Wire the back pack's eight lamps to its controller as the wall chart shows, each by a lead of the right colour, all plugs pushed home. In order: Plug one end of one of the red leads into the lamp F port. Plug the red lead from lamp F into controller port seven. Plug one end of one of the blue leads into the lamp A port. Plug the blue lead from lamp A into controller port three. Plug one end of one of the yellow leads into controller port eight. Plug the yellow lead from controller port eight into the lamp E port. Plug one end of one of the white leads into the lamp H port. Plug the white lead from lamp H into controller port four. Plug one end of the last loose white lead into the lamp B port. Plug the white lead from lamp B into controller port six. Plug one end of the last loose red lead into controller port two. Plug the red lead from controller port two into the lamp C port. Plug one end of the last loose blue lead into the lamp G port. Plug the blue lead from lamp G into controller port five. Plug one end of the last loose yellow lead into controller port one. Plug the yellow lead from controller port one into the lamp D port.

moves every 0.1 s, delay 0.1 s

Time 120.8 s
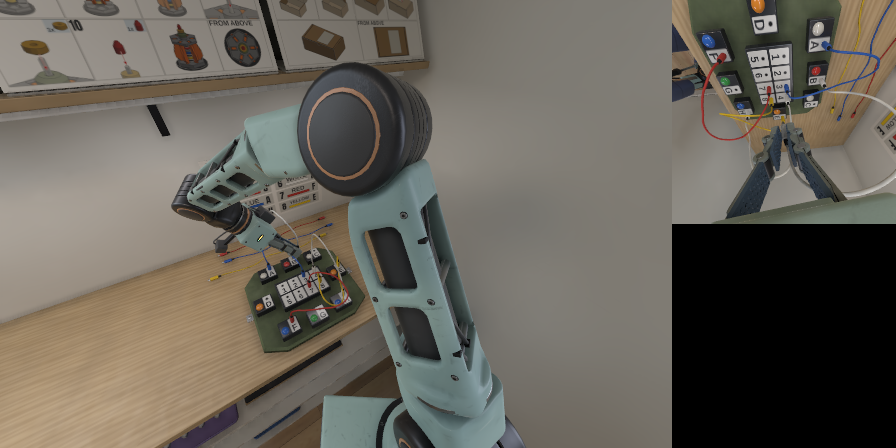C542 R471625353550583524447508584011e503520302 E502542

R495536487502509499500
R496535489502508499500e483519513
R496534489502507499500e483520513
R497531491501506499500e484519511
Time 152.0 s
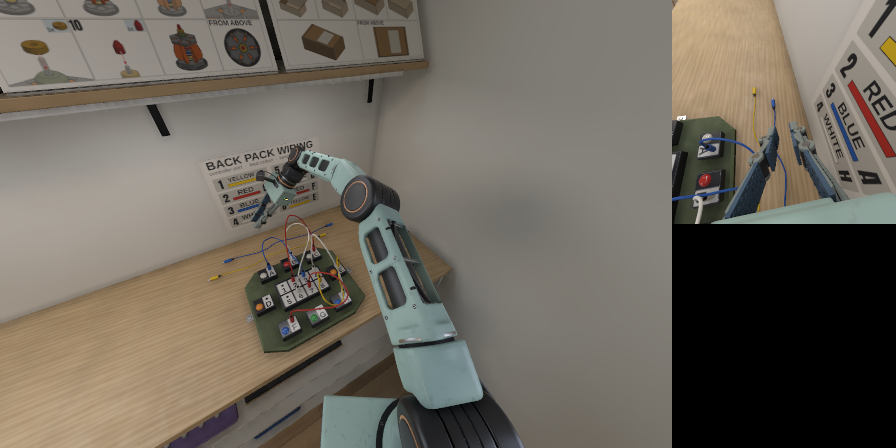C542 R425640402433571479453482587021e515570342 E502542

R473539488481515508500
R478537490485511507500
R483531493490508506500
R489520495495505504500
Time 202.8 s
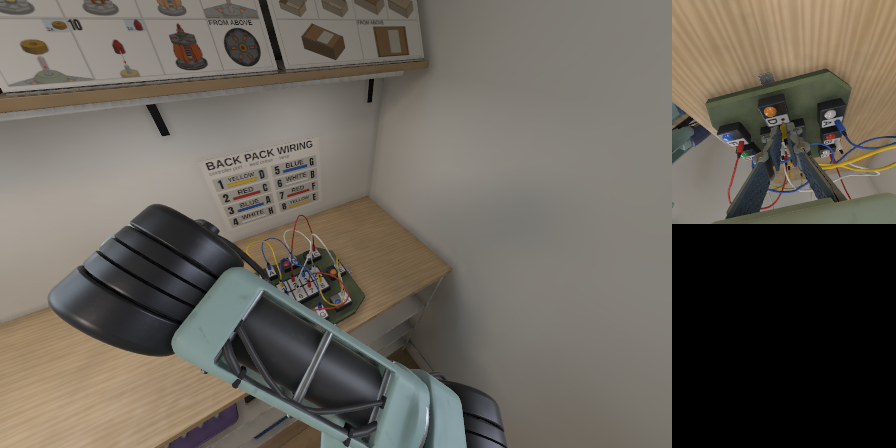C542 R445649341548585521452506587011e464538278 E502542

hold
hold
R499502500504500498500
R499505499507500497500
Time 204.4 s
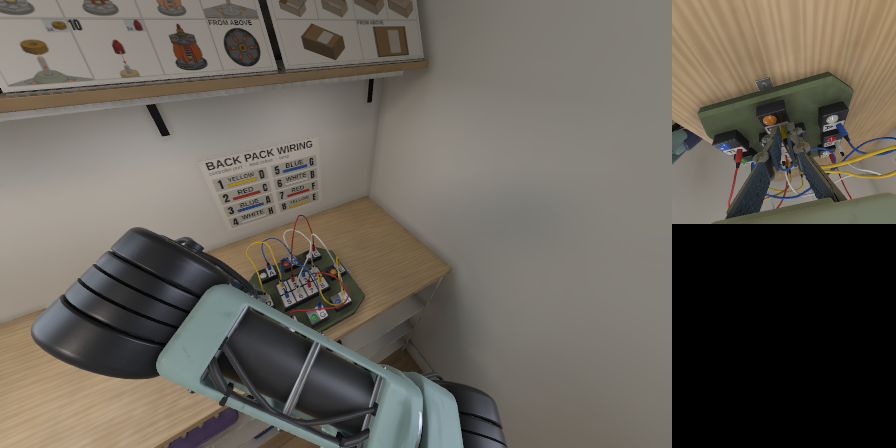C542 R445653340550582526452501588011e461542276 E502542

R500498500
hold
hold
R500500500
R500502500500500499515
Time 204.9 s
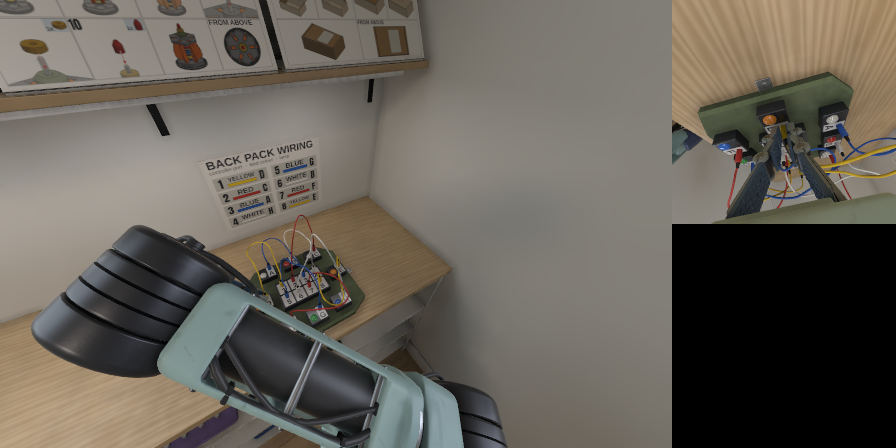C542 R445653340550583526452502588011e461541276 E502542

R500502500500500499510
R500502500500500500500
hold
R500499499
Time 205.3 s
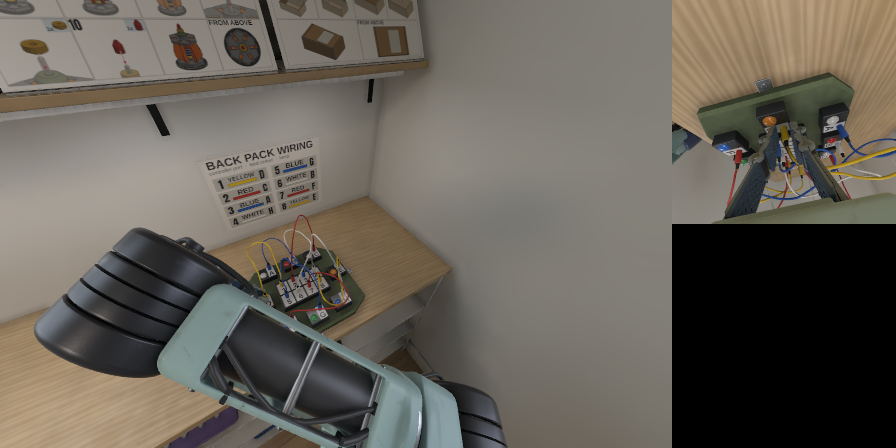C542 R445654340550582526452502588021e460542276 E502542

R498494499
R496487498
R494479496
R493473493
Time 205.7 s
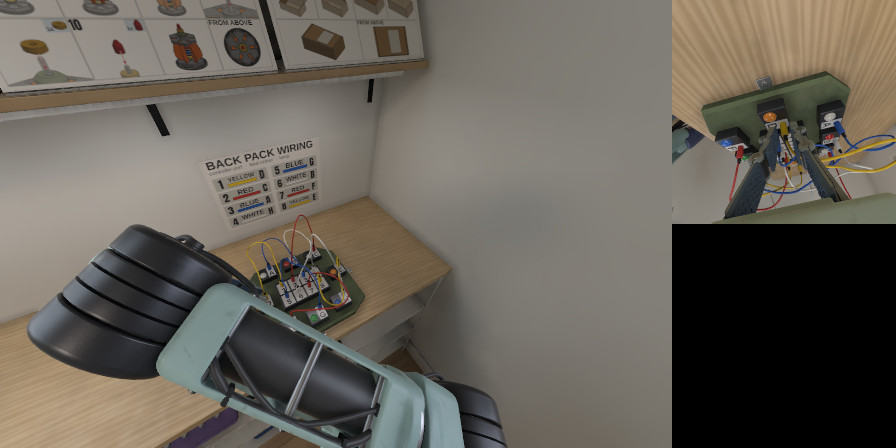C542 R444649339550582526452502588021e462540275 E502542

R492464492501499499500
R493458491502498498500
R496452489503497497500
R498448488503496497500
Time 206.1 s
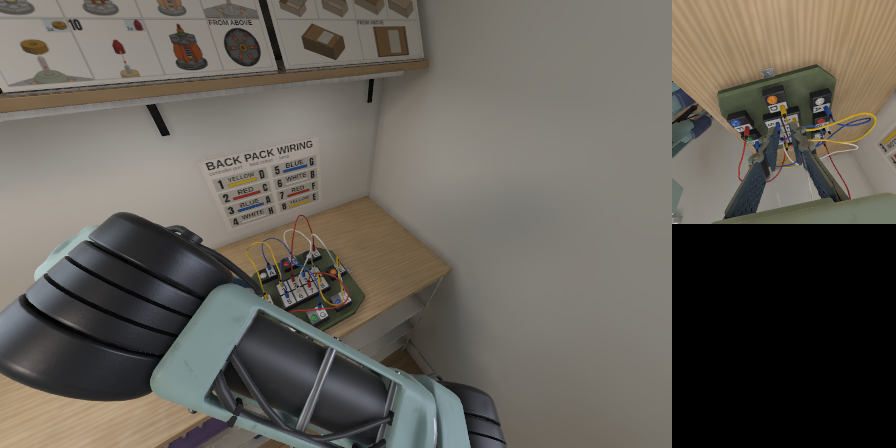C542 R441631335551581530449500586021e467532269 E502542

R500448488502495497500
R501448488502494497500
R507454488503490497500
R513463490503488497500
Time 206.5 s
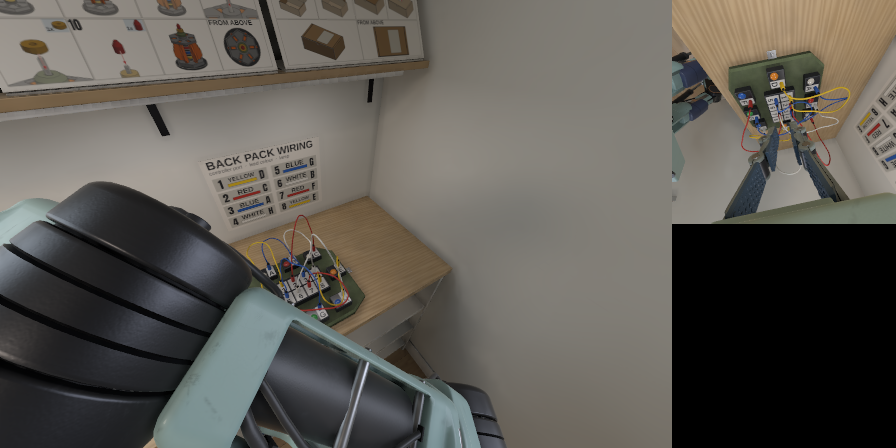C542 R442608330550578538440499580021e477522263 E502542

R511479495502492497500e520484498
Re509494510
Re503499514
R500501500e503500514
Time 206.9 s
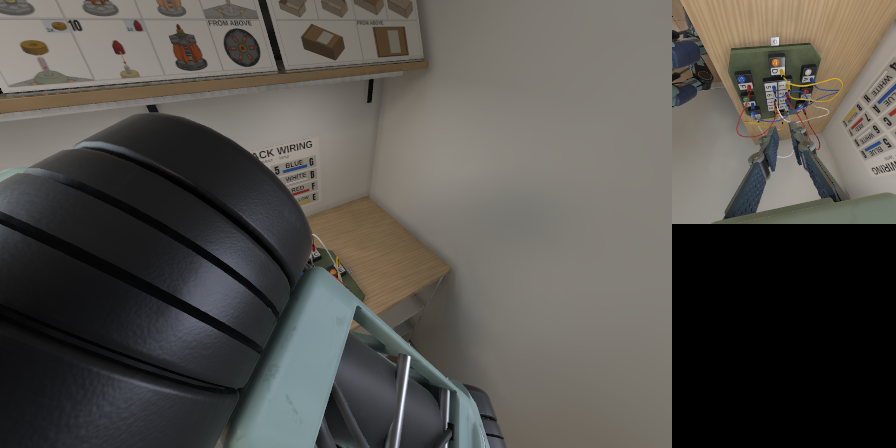C542 R444603329549576543434499575021e483517264 E502542

R503500499500499500540e506497512
R515502499500492498540e519488502
R528504500501484497540
R531509500502481497533
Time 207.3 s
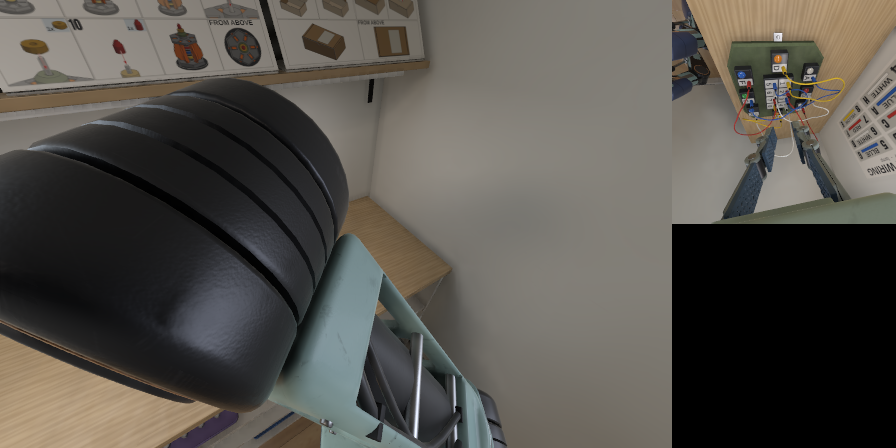C542 R451604330545574550425501567041e491512265 E502542

R525513502501483498500
R514510502500489498500
R507502501499495499500
hold
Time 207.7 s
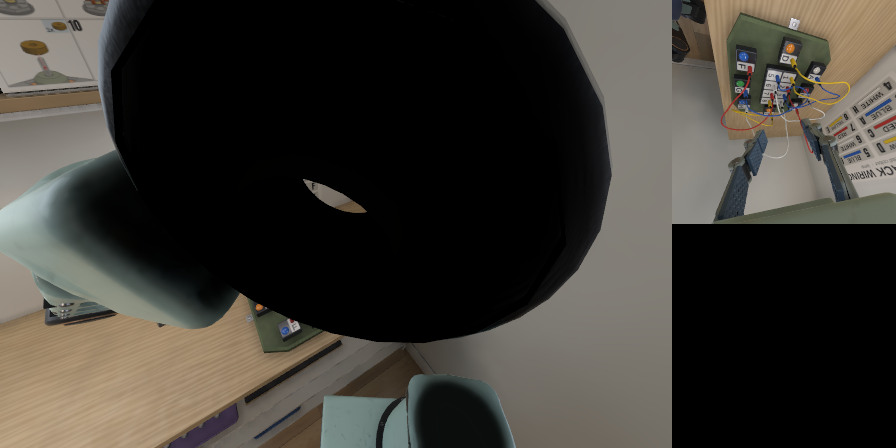C542 R458607331537573558415502552062e499508263 E502542

hold
hold
hold
hold
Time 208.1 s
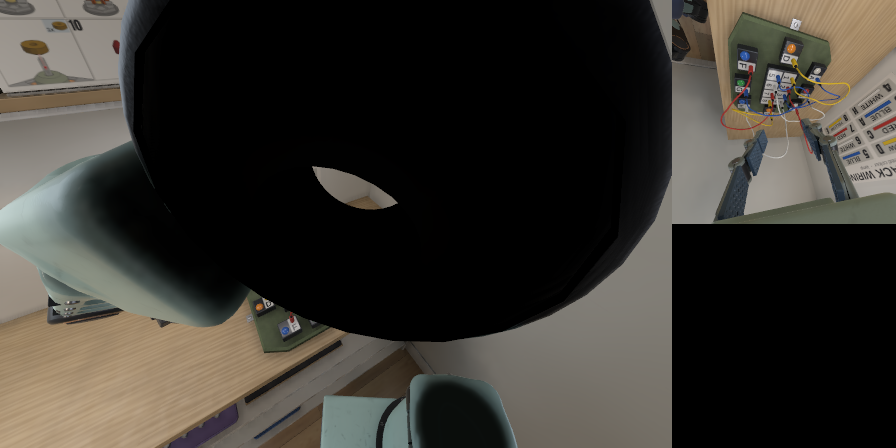C542 R458607331537573558415502552062e500508263 E502542

hold
hold
hold
hold
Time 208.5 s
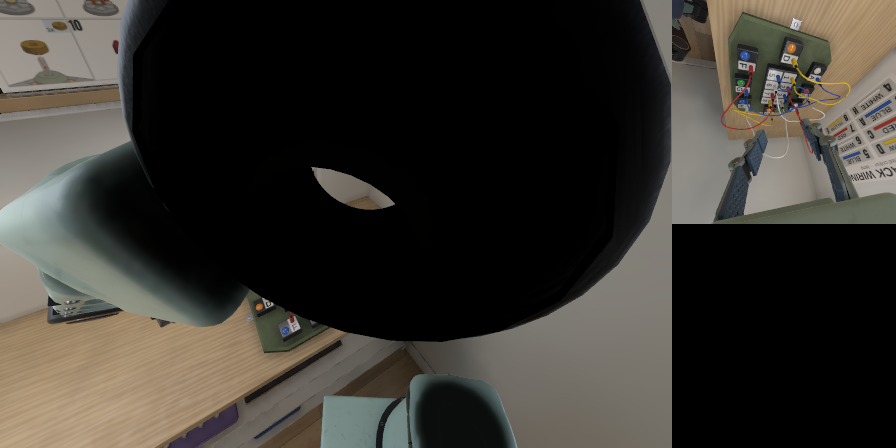C542 R458607331537573557415502552062e500508263 E502542

hold
hold
hold
hold
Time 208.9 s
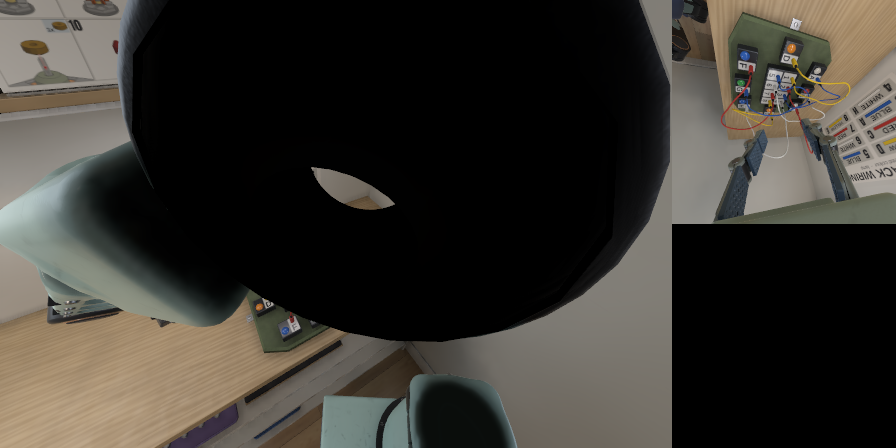C542 R458607331537573557415502552062e500508263 E502542

done
